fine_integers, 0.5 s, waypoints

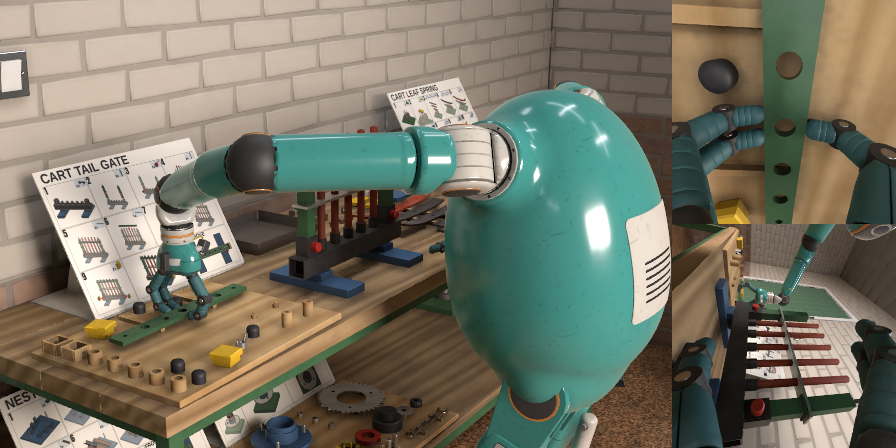R 287 -174 962, 23 95 21, -23 -16 96, 126, tips 0 -75 146, 12 74 147, -12 74 147. L 507 399 866, 0 0 -100, -100 -5 0, 33, tips 0 26 130, 12 -23 131, -12 -24 130. Base. Camera -721 1568 1523, 58 -77 -28, -80 -60 -1
28722,-17378,96155,404,17888,21634,12610,0,-7496,14556,1152,7367,14672,-1152,7368,14672,50737,39886,86587,22742,-21664,26,3261,0,2609,12984,1151,-2350,13053,-1151,-2374,13048,0,0,0

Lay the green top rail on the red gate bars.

28723,-17378,96156,403,17888,21634,12610,0,-7487,14560,1151,7360,14675,-1151,7360,14675,50756,39887,86655,22742,-21665,27,1273,0,641,11932,1152,-539,12272,-1152,-634,12292,-5,0,0
